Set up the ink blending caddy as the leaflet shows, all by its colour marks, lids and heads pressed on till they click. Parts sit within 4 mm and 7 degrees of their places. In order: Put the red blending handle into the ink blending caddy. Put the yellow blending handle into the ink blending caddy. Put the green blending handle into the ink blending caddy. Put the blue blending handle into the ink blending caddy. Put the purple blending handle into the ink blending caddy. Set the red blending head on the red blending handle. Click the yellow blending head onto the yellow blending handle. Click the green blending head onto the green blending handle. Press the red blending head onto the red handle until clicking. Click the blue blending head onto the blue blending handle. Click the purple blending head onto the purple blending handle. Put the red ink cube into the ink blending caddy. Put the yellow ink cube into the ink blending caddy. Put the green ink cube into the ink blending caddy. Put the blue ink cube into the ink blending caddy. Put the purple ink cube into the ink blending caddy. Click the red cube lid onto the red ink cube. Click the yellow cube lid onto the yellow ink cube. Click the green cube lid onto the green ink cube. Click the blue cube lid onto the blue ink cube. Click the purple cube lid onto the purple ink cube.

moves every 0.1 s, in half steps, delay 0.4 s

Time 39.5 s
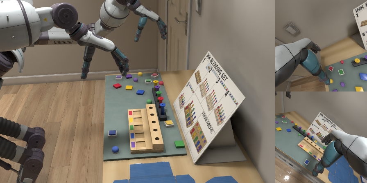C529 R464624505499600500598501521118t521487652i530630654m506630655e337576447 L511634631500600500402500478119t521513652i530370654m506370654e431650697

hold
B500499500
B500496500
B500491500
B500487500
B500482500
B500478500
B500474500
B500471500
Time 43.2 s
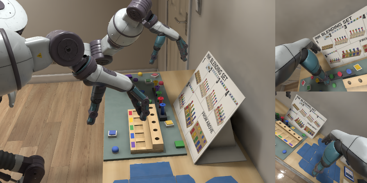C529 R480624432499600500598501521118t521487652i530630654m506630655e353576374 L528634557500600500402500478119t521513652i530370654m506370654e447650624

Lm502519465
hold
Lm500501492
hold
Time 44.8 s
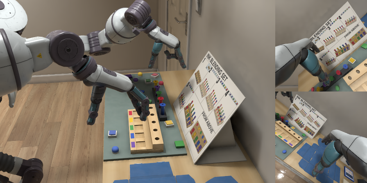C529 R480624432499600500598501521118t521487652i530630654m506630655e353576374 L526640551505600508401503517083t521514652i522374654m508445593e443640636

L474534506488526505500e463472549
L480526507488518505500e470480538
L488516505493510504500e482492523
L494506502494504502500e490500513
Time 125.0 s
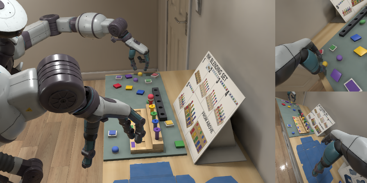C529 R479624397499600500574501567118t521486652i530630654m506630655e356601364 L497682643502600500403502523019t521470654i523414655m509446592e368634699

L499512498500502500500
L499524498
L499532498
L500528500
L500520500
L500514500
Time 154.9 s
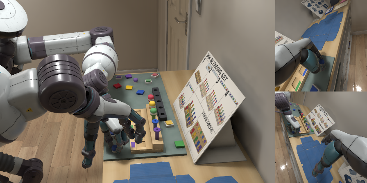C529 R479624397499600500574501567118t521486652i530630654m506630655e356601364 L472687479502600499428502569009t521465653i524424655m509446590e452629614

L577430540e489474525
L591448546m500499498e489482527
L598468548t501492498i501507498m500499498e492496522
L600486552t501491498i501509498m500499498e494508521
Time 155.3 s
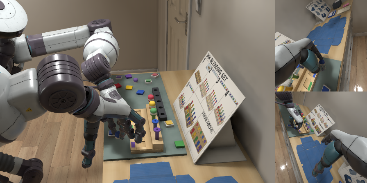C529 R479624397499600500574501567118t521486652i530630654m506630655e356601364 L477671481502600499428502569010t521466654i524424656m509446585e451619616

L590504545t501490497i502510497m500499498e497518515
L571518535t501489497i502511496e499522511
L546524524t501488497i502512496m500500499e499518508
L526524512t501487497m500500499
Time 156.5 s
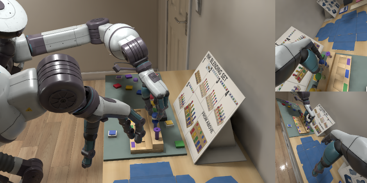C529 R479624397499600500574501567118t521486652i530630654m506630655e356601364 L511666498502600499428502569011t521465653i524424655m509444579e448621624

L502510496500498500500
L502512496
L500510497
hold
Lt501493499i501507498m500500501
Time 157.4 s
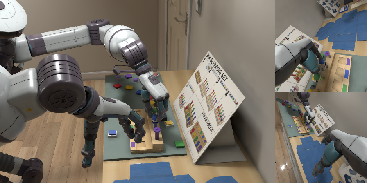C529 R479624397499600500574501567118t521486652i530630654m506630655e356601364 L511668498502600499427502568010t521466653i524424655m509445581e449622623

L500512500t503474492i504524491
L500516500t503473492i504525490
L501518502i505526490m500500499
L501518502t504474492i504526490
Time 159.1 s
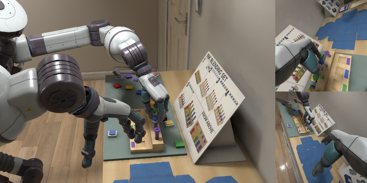C529 R479624397499600500574501567118t521486652i530630654m506630655e356601364 L511669498502600499427502568012t519466653i524423654m509444579e449623623

Lt502502500i499494500m500501509
L500498500t501499500i500499500m500501509
L500488500m500499507
L500474500m500500503
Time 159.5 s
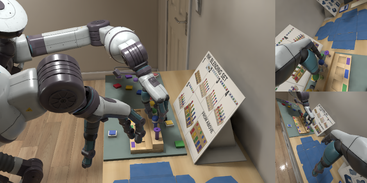C529 R479624397499600500574501567118t521486652i530630654m506630655e356601364 L511670498502600499427502568018t519470653i523418655m509445581e449624623

L499460506m500499502e495476507
L497454518e492472515
L491458549e482480541
L487468581m499500501e470488570
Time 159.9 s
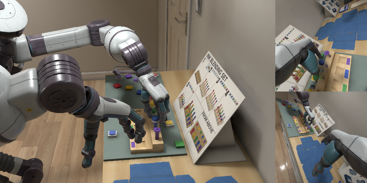C529 R479624397499600500574501567118t521486652i530630654m506630655e356601364 L511668498502600499427502568019t521471653i523414655m509446591e449623623

L484484605e458500593
L483492613498500501500m500500501e453504594
L483500613e447510596
L483500613e447514589
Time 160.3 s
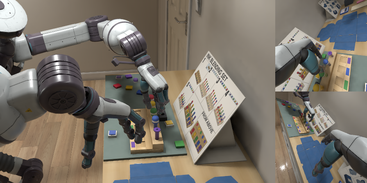C529 R479624397499600500574500567118t521486652i530630654m506630655e356601364 L510660504502600499427502568019t521470653i523414655m509446592e447619627

L483500613e441514588
L481502615e440514581
L483500616e435510581
L483500616e434510574
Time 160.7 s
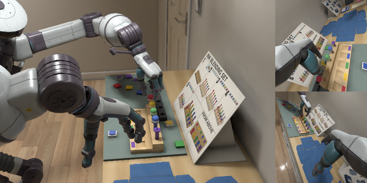C529 R479624397499600500574500567118t521486652i530630654m506630655e356601364 L506658526502600498427503568019t521470653i523415655m509446593e438619645

L483502613e431510571
L483504613e429510567
L483508613
L483506613501502502500
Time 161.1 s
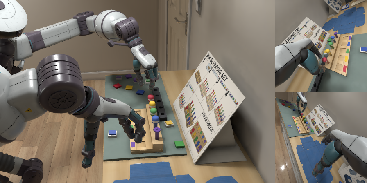C529 R479624397499600500574500567118t521486652i530630654m506630655e356601364 L503659549502600498427503568019t521470653i523415655m509446593e425622662

L483512613
L483514613e423512551
L484522612e426514546
L483522611e427514543
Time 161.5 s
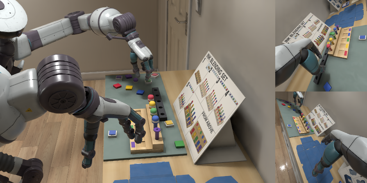C529 R479624397499600500574500567118t521486652i530630654m506630655e356601364 L499659572502600498427503568019t521470653i523415655m509446593e411625677

L483534611e430524538
L485534609e427518535
L485544604e431518529
L485554594e441520523
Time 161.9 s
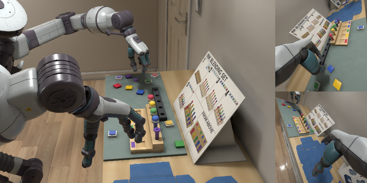C529 R479624397499600500574500567118t521486652i530630654m506630655e356601364 L496663594502600499428502569019t521470653i523415655m509446593e396628687

L489556571e454520517
L494554549e466518513
L498542525
L499532511
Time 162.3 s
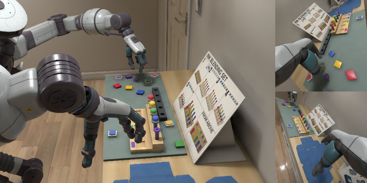C529 R479624397499600500574500567118t521486652i530630654m506630655e356601364 L492670615502600499428502569019t521470653i523415655m509446593e381632694

L500522503
L498514501
hold
L500502500
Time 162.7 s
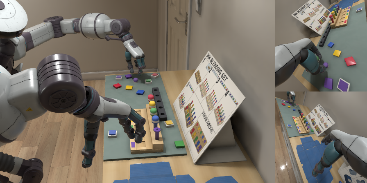C529 R479624397499600500574501567118t521486652i530630654m506630655e356601364 L491680624501600498428502569019t521470653i523415655m509446593e374636697

hold
hold
hold
L500514500
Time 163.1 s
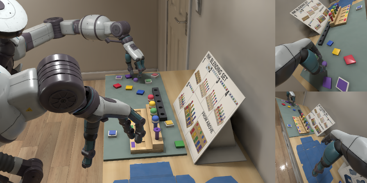C529 R479624397499600500574501567118t521486652i530630654m506630655e356601364 L491683625501600499428502569019t521470653i523415655m509446593e374637697

L498526501
L498532501
L500528500
L500522500
L500514500
L500506500
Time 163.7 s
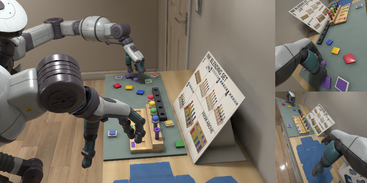C529 R479624397499600500574501567118t521486652i530630654m506630655e356601364 L491686625501600499428502569019t521470653i523415655m509446593e373638697

hold
Lt500497500i500503500
Lt500495500i500505500
hold
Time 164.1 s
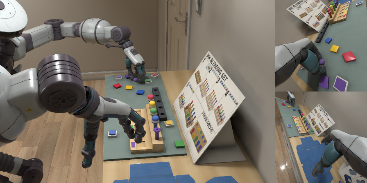C529 R479624397499600500574501567118t521486652i530630654m506630655e356601364 L491689625501600499428502569019t521470653i523415655m509446593e373640697

Lt501495500i501505500
Lt501495500i501505500
Lt501495500i501505500
Lt500494500i500505500
Lt501496499i500502499
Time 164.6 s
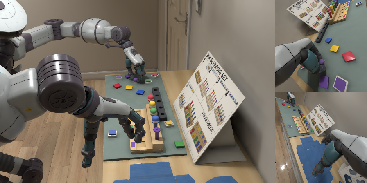C529 R479624397499600500574501567118t521486652i530630654m506630655e356601364 L491689625501600499428502569014t521468653i523419655m509446593e373640697

Lt501491498i501506498m500500497
Lt502487496i502510496m500501496
L502498499i501511497m500501496
L502488499t501487497i501511497m500500496
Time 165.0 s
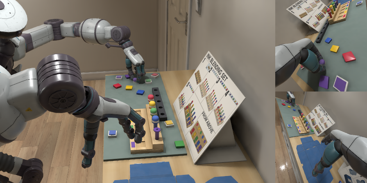C529 R479624397499600500574501567118t521486652i530630654m506630655e356601364 L491689625501600499428501569011t521466654i523423655m509446593e373640697

L501472494m500500496
L500454487m500500496e503482500
L504440468i502512496m500500496e517476496
L509430443e535472489
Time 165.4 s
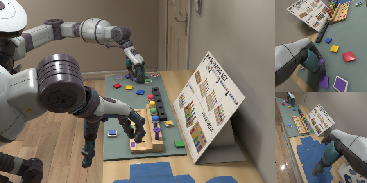C529 R479624397499600500574501567118t521486652i530630654m506630655e356601364 L491689625501600499428502569009t521464653i524423655m509447589e373640697

L512434417i502512497m500500496e554478481
L514438405e559476477
L515450396e569478471
L517456392m500499498e571476467
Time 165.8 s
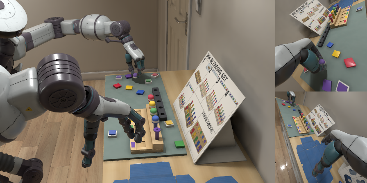C529 R479624397499600500574501567118t521486652i530630654m506630655e356601364 L491680621502600499428502569009t521464653i524423655m509446584e375637697

L515466391e573480462
L517466389499500498500e573478457
L516476388e574482454
L517478387e574482451
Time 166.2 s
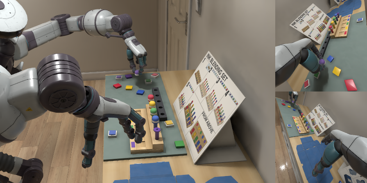C529 R479624397499600500574501567118t521486652i530630654m506630655e356601364 L494668601501600499428502569009t521464653i524423655m509446580e387632692

L517482387e574484446
L517486387e573486441
L517486387e574480433
L514492386e573484428
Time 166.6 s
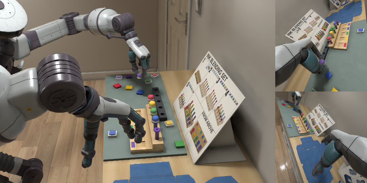C529 R479624397499600500574501567118t521486652i530630654m506630655e356601364 L497662579501600499428502569009t521464653i524423655m509445579e402628683

L516492385e571484425
L517496387e568488422
L516500385e564488420
L516498385e562484415
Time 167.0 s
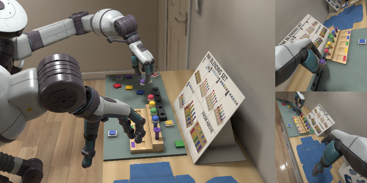C529 R479624397499600500574501567118t521486652i530630654m506630655e356601364 L501659557501600499428502569009t521464653i524423655m509445579e417624671

L516498385e557486413
L516500385e553488411
L516500385
L516500385
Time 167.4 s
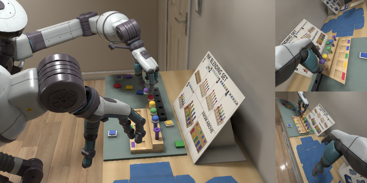C529 R479624397499600500574501567118t521486652i530630654m506630655e356601364 L504659534501600499428502569009t521464653i524423655m509445579e431621656

L517502387e543496402
L517506387e537494401
L514514402e529496413
L511520423
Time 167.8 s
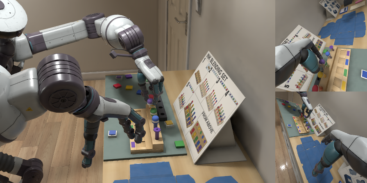C529 R479624397499600500574501567118t521486652i530630654m506630655e356601364 L507658511501600499428502569009t521464653i524423655m509445579e442618637

L507526452
L505526475
L504522492
L500518497
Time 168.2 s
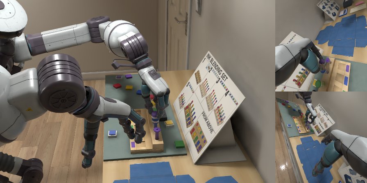C529 R479624397499600500574501567118t521486652i530630654m506630655e356601364 L511660489501600499428502569009t521464653i524423655m509445579e450617617

L500512500
hold
hold
hold
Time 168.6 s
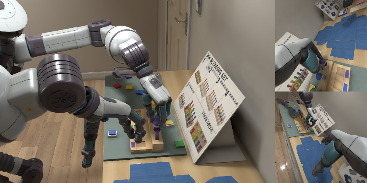C529 R479624397499600500574501567118t521486652i530630654m506630655e356601364 L511665484502600499428502569009t521464653i524423655m509445579e452620611

L501504502
L501510502500498500500
L501512502
L500510500
L500506500
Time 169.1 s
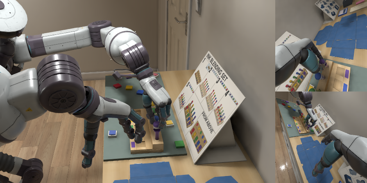C529 R479624397499600500574501567118t521486652i530630654m506630655e356601364 L511666484502600498428503569009t521464653i524423655m509445579e452621611

hold
hold
L500510500t501482495i503519494m500499500
L500516500t502475492i504525490
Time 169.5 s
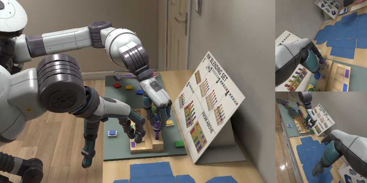C529 R479624397499600500574501567118t521486652i530630654m506630655e356601364 L512668485502600498427503568009t521464653i524423655m509445579e452622612

L500520500i504525490
L503520500t503474492i504526490
hold
hold
L500514500
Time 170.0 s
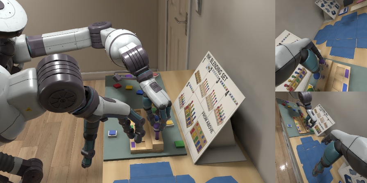C529 R478624397499600500574501567118t521486652i530630654m506630655e356601364 L512669484502600498427503568009t520464653i524424655m509444579e452623612

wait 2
L501508502
L501502502t503480494i504519493e500494500
Lt501493498i501507498e500494500
L500502500t500501500i500499500
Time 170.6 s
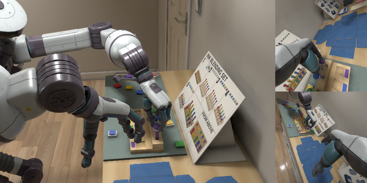C529 R478624397499600500574501567118t521486652i530630654m506630655e356601364 L512669484502600498427503568009t520464653i524424654m509444579e452623612

hold
L500502500
Lt500501500i500500499
Lt500503500i499498500
Lt501507500i499492500m500501503
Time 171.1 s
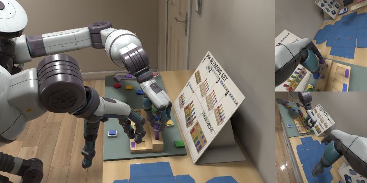C529 R479624397499600500574501567118t521486652i530630654m506630655e356601364 L512669485502600498427503568011t520465653i524423655m509444579e452622612

Li499491500m500502505
Lt501503500i499494500m500501509
Lt501499500m500501509
Lm500500507
L500498500m500500503
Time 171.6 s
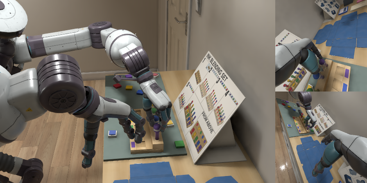C529 R479624397499600500574501567118t521486652i530630654m506630655e356601364 L512669485502600499427502568016t520469653i523419655m509445580e452622612

L500488500m499499502
L501474502
L501460507
L500454518m500500501
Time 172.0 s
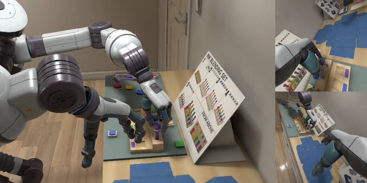C529 R479624397499600500574501567118t521486652i530630654m506630655e356601364 L512669485502600498427502568021t521471653i522413655m509446590e452622612

L501458551e485476544
L502470584e477484572
L506482610500498500500e469496591
L505494618498496501500e466508594
